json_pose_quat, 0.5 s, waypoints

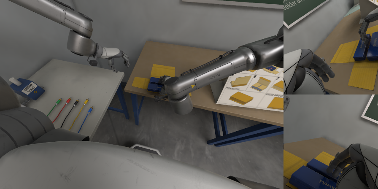R 518 -4 35, 36 27 -89, 92 7 39, 49, tips 13 18 134, 25 83 135, 7 83 135, -11 84 131. L 545 242 112, 15 -15 -98, -70 68 -21, 54, tips 13 -15 134, 25 -86 135, 6 -86 136, -11 -86 131. Base. Camera 125 18 509, 55 13 -83, 23 -97 0
{"right": {"position": [0.518, -0.004, 0.035], "rotation": [0.046, 0.642, 0.731, 0.228], "gripper": 0.049, "thumb": [0.013, 0.018, 0.134], "index": [0.025, 0.083, 0.135], "middle": [0.007, 0.083, 0.135], "ring": [-0.011, 0.084, 0.131]}, "left": {"position": [0.545, 0.242, 0.112], "rotation": [0.039, -0.389, 0.915, -0.097], "gripper": 0.054, "thumb": [0.013, -0.015, 0.134], "index": [0.025, -0.086, 0.135], "middle": [0.006, -0.086, 0.136], "ring": [-0.011, -0.086, 0.131]}, "base": [0.000, 0.000, 0.000]}

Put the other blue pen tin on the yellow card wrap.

{"right": {"position": [0.523, -0.001, 0.045], "rotation": [0.035, 0.601, 0.771, 0.208], "thumb": [0.013, 0.019, 0.134], "index": [0.025, 0.084, 0.135], "middle": [0.007, 0.084, 0.135], "ring": [-0.011, 0.083, 0.131]}, "left": {"index": [0.025, -0.085, 0.135]}}
